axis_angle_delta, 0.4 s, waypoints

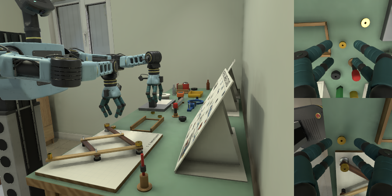R 366 72 62, 0 0 -100, 99 -14 0, 37, tips 19 -26 131, 19 27 131, -19 26 131, -19 -26 131. L 536 261 91, -1 0 -100, 21 98 0, 36, tips 19 26 131, 19 -26 131, -19 -26 131, -19 26 131. Base. Camera 743 -838 326, -22 96 -20, 98 21 -5

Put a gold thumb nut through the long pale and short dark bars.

right position: -1.0 1.4 -1.0; rotation: 0.01 0.00 1.00 27.8; gripper: 3.7; thumb: 0.0 -0.1 0.0; index: 0.0 0.0 0.0; middle: 0.0 0.0 0.0; ring: 0.0 -0.1 0.0
left position: 0.0 0.0 0.0; gripper: 3.6; thumb: 0.0 0.0 0.0; index: 0.0 0.1 0.0; middle: 0.0 0.0 0.0; ring: 0.0 0.1 0.1
base: 0.0 0.0 0.0
